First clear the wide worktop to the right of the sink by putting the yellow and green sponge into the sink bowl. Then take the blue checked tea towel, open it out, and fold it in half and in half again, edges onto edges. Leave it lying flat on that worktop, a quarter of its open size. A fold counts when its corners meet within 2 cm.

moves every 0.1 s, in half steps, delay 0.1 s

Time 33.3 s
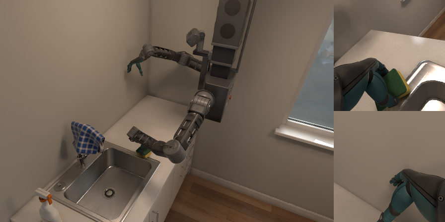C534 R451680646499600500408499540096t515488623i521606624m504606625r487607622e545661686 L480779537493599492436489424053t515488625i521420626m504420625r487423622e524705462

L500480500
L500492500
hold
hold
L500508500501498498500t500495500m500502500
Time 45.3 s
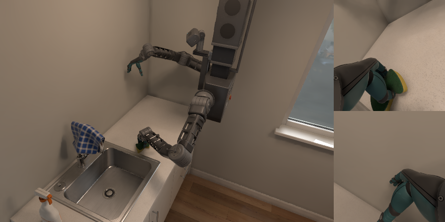C534 R451680646499600500408500540096t515488623i521606624m504606625r487607622e545661686 L477784557500600499533499406019t515471624i521437624m504437624r487435623e532712462

L505500510t503472490
L506500514m500507498
L507498517
L509498518r501504499
L509498518t504471489i500512496
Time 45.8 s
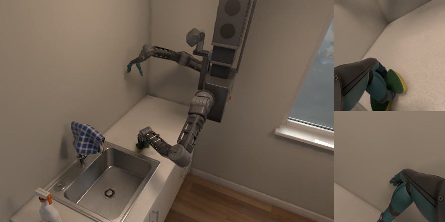C534 R451680646499600500408500540096t515488623i521606624m504606625r487607622e545661686 L478784558500600499533499406019t514472624i520438624m504438624r487437622e532714463

L511498520t504470489r500504499
L511498520
L512498523i501512496
L507500513i501514496r501506498
L504500508m500507497
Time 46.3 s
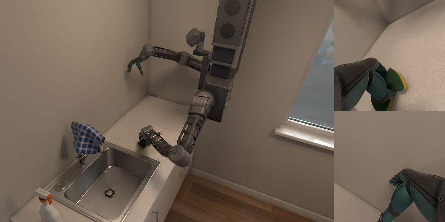C534 R451680646499600500408499540096t515488623i521606624m504606625r487607622e545661686 L480784562500600500533500406016t517469624i520438624m504438625r487437622e532716465

L505500510
L505500512t501472489
L505500510m501508497
L504500508
L503500505
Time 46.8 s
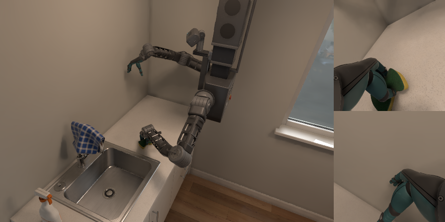C534 R451680646499600500408500540096t515488623i521606624m504606625r487607622e545661686 L481783565500600500533500406016t518468624i521437625m504438625r487439622e532718466

hold
hold
hold
L497476491
L490448478
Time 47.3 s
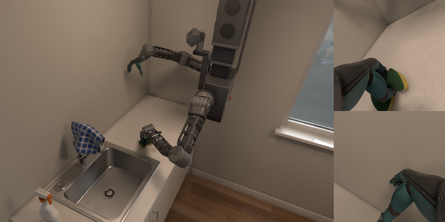C534 R451680646499600500408500540096t515488623i521606624m504606625r487607622e545661686 L481783565500600500533500406016t518468624i521437625m504438625r487439622e532719466

L480428456
L476426444
L476448449500498500500
L481476461500494500500
L485490468503494499500
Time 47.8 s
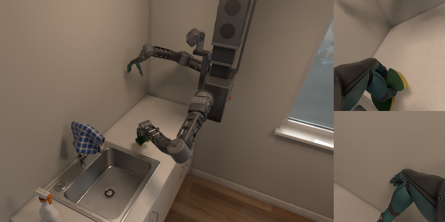C534 R451680646499600500408499540096t515488623i521606624m504606625r487607622e545661686 L476767553500600500535500406016t519468624i521437625m504438625r487439622e529697456

L485490466500494500500
L484490464500494500500e493436487
L482492463500494500500e510468488
L474498442500492500500e547524485
L466502420500488500500
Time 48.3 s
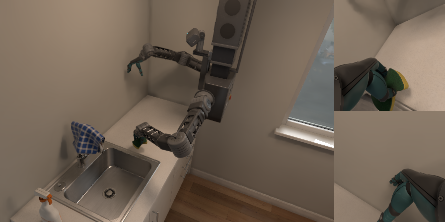C534 R451680646499600500408499540096t515488623i521606624m504606625r487607622e545661686 L470765542500600500540500408016t519468624i521437625m504438625r487439622e531688453

L461506402500486500500
L456502398500486500500
L454504398498486499500
L456508400498486499500e523514499
L457522403500484500500e513508500
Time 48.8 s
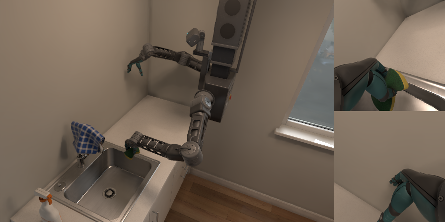C534 R451680646499600500408499540096t515488623i521606624m504606625r487607622e545661686 L460766518500600500551500414016t519468624i521437625m504438625r487439622e544698451

L460538408500482500500
L465562424500486500500
L474584444498490499500
L484598466497492501500
L493606483499492502500
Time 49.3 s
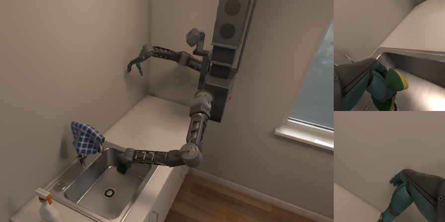C534 R451680646499600500408499540096t515488623i521606624m504606625r487607622e545661686 L451782498501600500561500421016t519468624i521437625m504438625r487439622e544702453

L498610493500494500500
L499610497500494500500
L499608497499494502500
L503606499497494501500
L502588501
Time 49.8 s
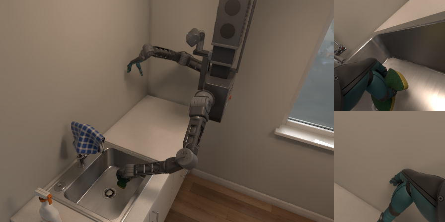C534 R451680646499600500408500540096t515488623i521606624m504606625r487607622e545661686 L451814496500600501566500425016t519468624i521437625m504438625r487439622e541722466

L499566502
L498546499
L500534500500500500500
L500518500
hold
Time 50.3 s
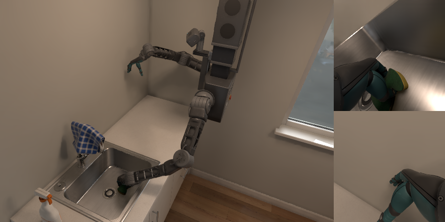C534 R451680646499600500408499540096t515488623i521606624m504606625r487607622e545661686 L450826497500600500566500425016t519468624i521437625m504438625r487439622e539730473

L501500498
hold
Lt500473490i499515495
Lt498484495i499506498m500499499r500496500
Lt497510502i500485502m499483502r500483502
Lt497530501i500470501m500470501r500470500
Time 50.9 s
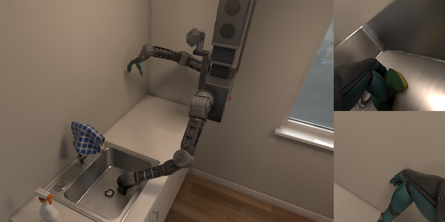C534 R451680646499600500408500540096t515488623i521606624m504606625r487607622e545661686 L450826496500600500566500425020t518470624i521435625m504434625r487435622e539730473

Lt497532499i500472499m500474500r501476499
Lt498527497i500479497m500480498r501482498
Lt499510498i500493498m500493498
L500500500t500501500i500499500m500499499r500497499
Lt500497501i500503501m500502500
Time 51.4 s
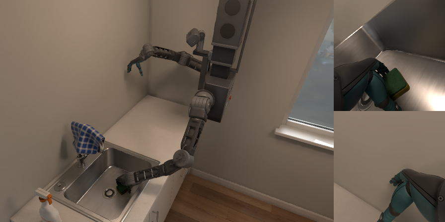C534 R451680646499600500408500540096t515488623i521606624m504606625r487607622e545661686 L450826496500600500566500425087t515505624i521402625m504403625r488403622e539730473

hold
hold
Lt500499500
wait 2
Le506510508
Le516526524
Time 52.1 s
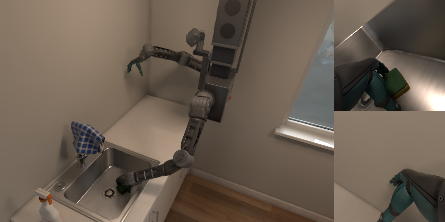C534 R451680646499600500408500540096t515488623i521606624m504606625r487607622e545661686 L450826496500600500566500425083t515502625i521404626m504404625r488404621e539730473

L501502503e520538536
Le520540542
Le517538547
L502500501500500500500e512536550
Le509534553
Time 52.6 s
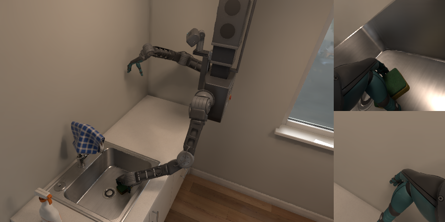C534 R451680646499600500408500540096t515488623i521606624m504606625r487607622e545661686 L450826496500600500566500425083t515502625i521404626m504404625r488404621e543739483

Le504532556
Le499528558
L499500502e494524559
Le490522560
L501502503e489516549
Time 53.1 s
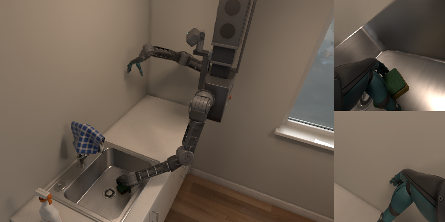C534 R451680646499600500408499540096t515488623i521606624m504606625r487607622e545661686 L450826496500600500566501425083t515502625i521404626m504404625r488404621e543748501

Le492508527
hold
hold
hold
L500496500
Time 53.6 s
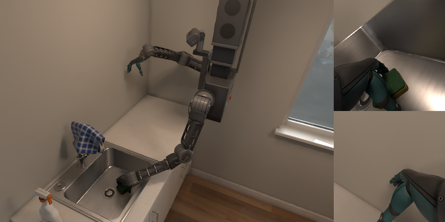C534 R451680646499600500408499540096t515488623i521606624m504606625r487607622e545661686 L451826496500600500566500425083t515502625i521404626m504404625r488404621e543749504

L501482498
L499464497
L499438496502498501500
L502416494503494503500
L504402493505492504500
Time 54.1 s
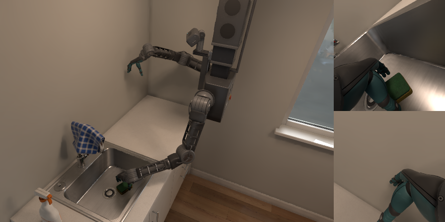C534 R451680646499600500408500540096t515488623i521606624m504606625r487607622e545661686 L450813496499600501567502426083t515502625i521404626m504404625r488404621e548749503

L505396491507490504500
L504390489506490506500e521504498
L504390489506488506500
L505392489506488506500
L504390489506490506500
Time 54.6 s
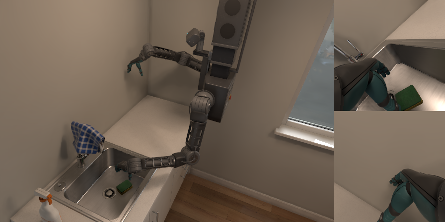C534 R451680646499600500408500540096t515488623i521606624m504606625r487607622e545661686 L452784493492600506574509434083t515502625i521404626m504404625r488404621e554750502

L502390486506490506500
L498392480508488507500e486494491
L491398468510488507500e473492487
L481406452514490509500e462486480
L473420433515490511500e455480471
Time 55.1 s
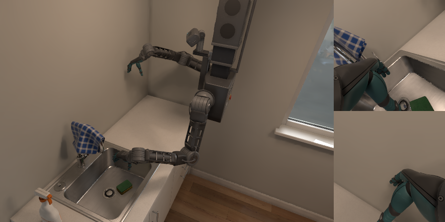C534 R451680646499600500408499540096t515488623i521606624m504606625r487607622e545661686 L450758488485598512579519442083t515502625i521404626m504404625r488404621e551749499

L464432422519490514500e449476467
L462442415519490512500e446470464
L460444412519490512500e444464464
L458446412517490514500
L455448415517490514500
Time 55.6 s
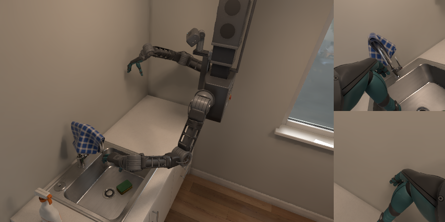C534 R451680646499600500408499540096t515488623i521606624m504606625r487607622e545661686 L439739465471592528581539455083t515502625i521404626m504404625r488404621e535739488

L445444428520490510500
L432440449519490506500
L419442485516492495500
L411448518514494483500
L406452540511496478500
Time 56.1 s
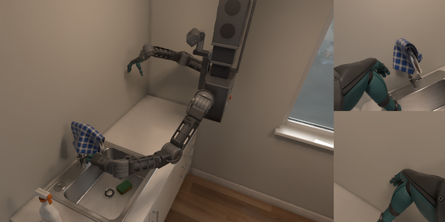C534 R451680646499600500408499540096t515488623i521606624m504606625r487607622e545661686 L422726455468586539583545468083t515502625i521404626m504404625r488404621e522726481

L406458552509496478500
L409460557508496480500
L411462556508496480500
L427466544505496483500
L448476532504496489500
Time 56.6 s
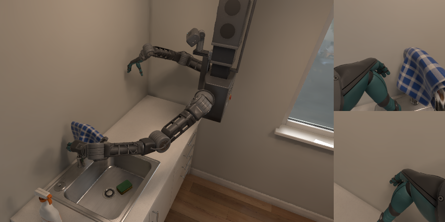C534 R451680646499600500408499540096t515488623i521606624m504606625r487607622e545661686 L399715468484587547592531474083t515502625i521404626m504404625r488404621e503705480

L473488519502498494500
L491496510
hold
L499502502
L499504502
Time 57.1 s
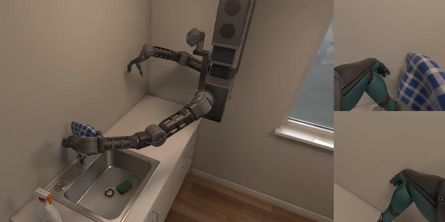C534 R451680646499600500408500540096t515488623i521606624m504606625r487607622e545661686 L394712471487587547593527475083t515502625i521404626m504404625r488404621e497697483

L499518510
L498534520
L495552530
L494560534
L496554532
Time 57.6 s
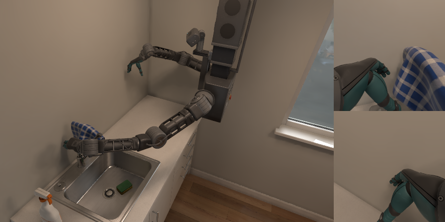C534 R451680646499600500408500540096t515488623i521606624m504606625r487607622e545661686 L393721476487587547593527475083t515502625i521404626m504404625r488404621e498702485

L497538522
L499518510
L499506504
hold
hold
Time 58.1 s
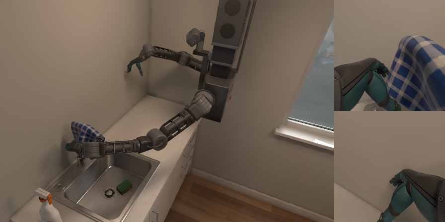C534 R451680646499600500408500540096t515488623i521606624m504606625r487607622e545661686 L393727480487587547593528475083t515502625i521404626m504404625r488404621e500708487

Lt500496500i500504500m500505500r500506500
hold
Lt500496500i500504500m500505500r500506500
Lt500496500i500504500m500505500r500506500
Lt500496500i500504500m500505500r500506500
Lt500496500i500504500m500505500r500506500
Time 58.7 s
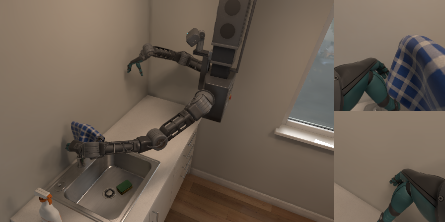C534 R451680646499600500408500540096t515488623i521606624m504606625r487607622e545661686 L393727480487587547593528475071t515497625i521410626m504411625r488413621e500708487

Lt500496500i500504500m500505500r500505500
Lt500496500i500504500m500505500r500505500
Lt500496500i500504500m500505500r500505500
Lt500496500i500504500m500505500r500505500
Lt500496500i500504500m500505500r500505500
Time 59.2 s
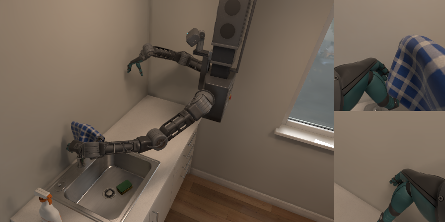C534 R451680646499600500408500540096t515488623i521606624m504606625r487607622e545661686 L393727480487587547593528475058t515491625i521416626m504419625r488421621e500708487

Lt500496500i500505500m500505500r500504500
Lt500496500i500505500m500505500r500504500
Lt500496500i500505500m500505500r499504500
Lt500496500i500506500m500505500r499504500
Lt500495500i500506500m500505500r500504500
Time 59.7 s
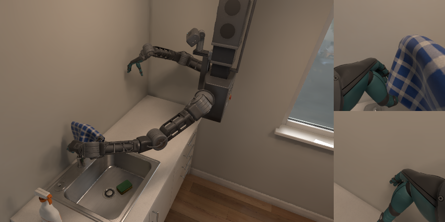C534 R451680646499600500408500540096t515488623i521606624m504606625r487607622e545661686 L393727480487587547593528475044t515485625i521424626m504427625r487428621e500708487

Lt500495500i500506500m500505500r500504500
Lt500495500i500506500m500505500r500504500
Lt500495500i500506500m500505500r500504500
Lt500495500i500506500m500505500r500504500
Lt500494500i500506500m500505500r500504500
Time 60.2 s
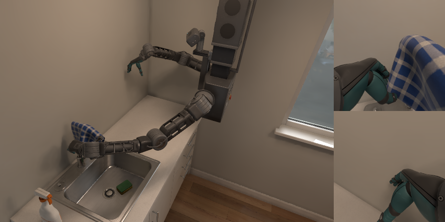C534 R451680646499600500408500540096t515488623i521606624m504606625r487607622e545661686 L393727480487587547593528475030t515478625i521433626m504434625r487433621e500708487

Lt500494500i500506500m500505500r500504500
Lt500494500i500506500m500505500r500504500
Lt500494500i500507500m500505500r500504500
Lt500494500i500507500m500505500r500504500
Lt500494500i500507500m500505500r500504500
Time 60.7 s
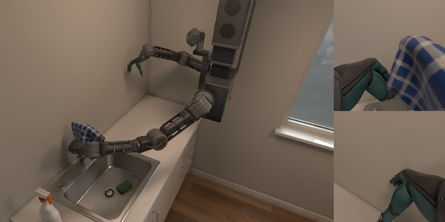C534 R451680646499600500408500540096t515488623i521606624m504606625r487607622e545661686 L393727480487587547593528475012t515469625i521443626m504443625r487440621e500708487

Lt500493500i500508499m500506500r500504500
Lt500491499i500509498m500506499r500504500
Lt500495499m500507499r500505500
Li500504499m500508499r500505500
Lt500482495i499507497m500505497r500507500
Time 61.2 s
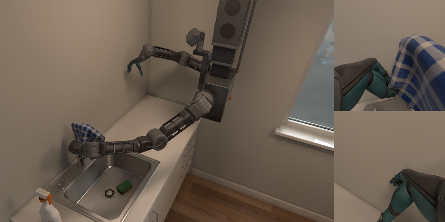C534 R451680646499600500408500540096t515488623i521606624m504606625r487607622e545661686 L393727480487587547593528475008t515471627i522449626m504446627r487446621e500708487

Lt501473492i498511496m500505496
Lt502467489i498516494m501507495
hold
hold
hold
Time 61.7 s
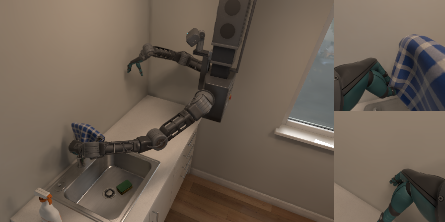C534 R451680646499600500408500540096t515488623i521606624m504606625r487607622e545661686 L393727480487587547593528475006t516468626i520449626m504447626r487453621e500708487

hold
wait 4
L502474501498502506500
L504448501496504511500
L506422502497504516500
L507408504497506518500
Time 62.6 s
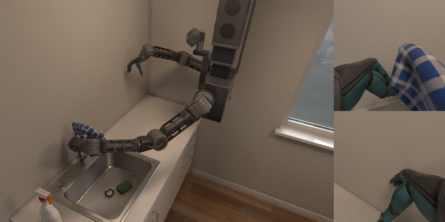C534 R451680646499600500408500540096t515488623i521606624m504606625r487607622e545661686 L393720480483587546591532473006t516469626i520449626m504447626r487453621e500708487

L507400504495506522500
L507400504495506522500
L511404512495506522500
L512404521495506522500
L515408532493500521500
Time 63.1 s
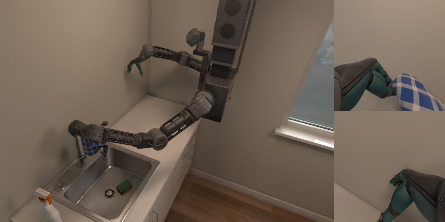C534 R451680646499600500408500540096t515488623i521606624m504606625r487607622e545661686 L395691483467584543580549466005t517468626i520449626m504447626r487453621e499706486

L519410541493494521500
L524418551496490520500
L525426560496492520500e499526523
L527436569496492520500e500528527
L528446578495492517500e502528528
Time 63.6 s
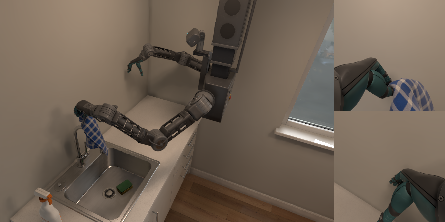C534 R451680646499600500408500540096t515488623i521606624m504606625r487607622e545661686 L400672495450579536573560468005t517468626i519449626m504447626r487453621e500710489

L532462585495492511500
L533476590494494505500
L532488594495496503500
L530496591495496503500
L526500577496496501500
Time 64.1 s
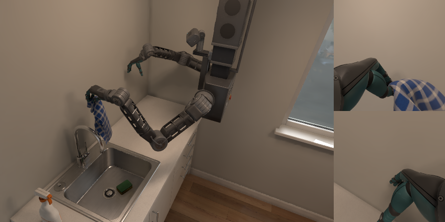C534 R451680646499600500408500540096t515488623i521606624m504606625r487607622e545661686 L408664519442577528570564469005t517468626i519449626m504447626r487453621e501717495

L519500554497498501500
L510500528
hold
hold
hold
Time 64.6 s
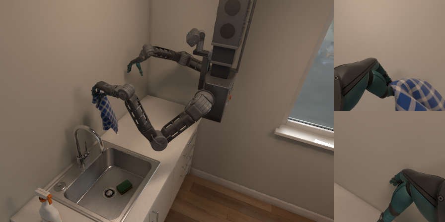C534 R451680646499600500408500540096t515488623i521606624m504606625r487607622e545661686 L412664528441576526570564469005t517468626i519449626m504447626r487453621e501720498

hold
hold
hold
hold
hold
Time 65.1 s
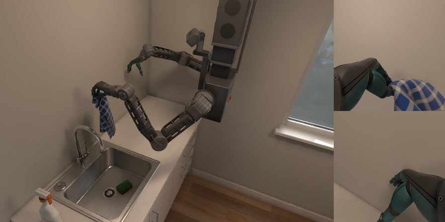C534 R451680646499600500408500540096t515488623i521606624m504606625r487607622e545661686 L412664528441577526570564469005t517468626i519449626m504447626r487453621e501720498

B496500500
B485500500
B470500500
B457500500
L503502499 B447500500
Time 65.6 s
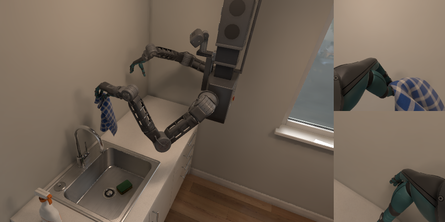C534 R461680642499600500408500540096t515488623i521606624m504606625r487607622e555661682 L422664524441577526570564469005t517468626i519449626m504447626r487453621e511719494

B441500500
B439500501
B442500501
B449500500
B460500500
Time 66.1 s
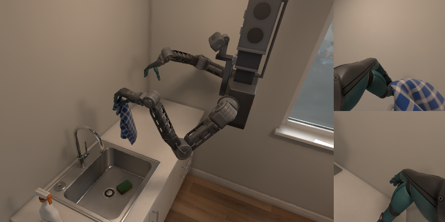C534 R487680630500600500408500540096t515488623i521606624m504606625r487607622e578661671 L448664512441577526570564469005t517468626i519449626m504447626r487453621e535719483

B473500500
B488500500
hold
hold
B499500500
